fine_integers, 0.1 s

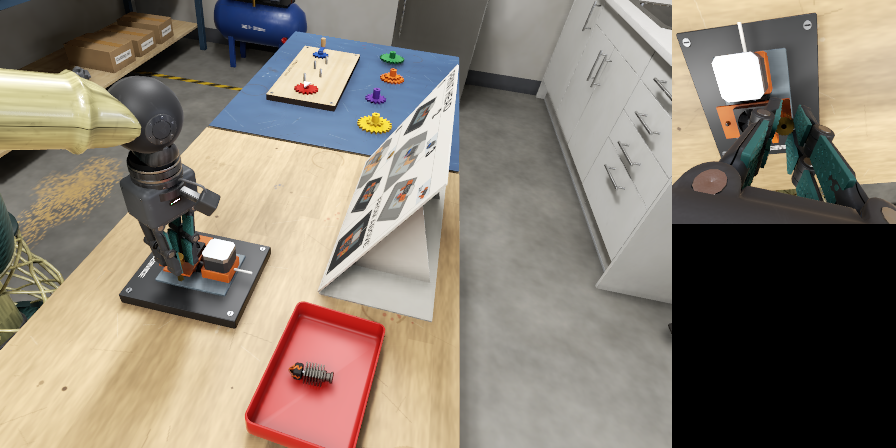R 644 92 85, -1 2 -100, -19 -98 -1, 17. Camera 1025 -254 573, -27 71 -65, 91 41 8
64395,9171,8464,-31119,3028,174,1713

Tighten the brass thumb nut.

64362,9196,8447,-30911,4653,154,28
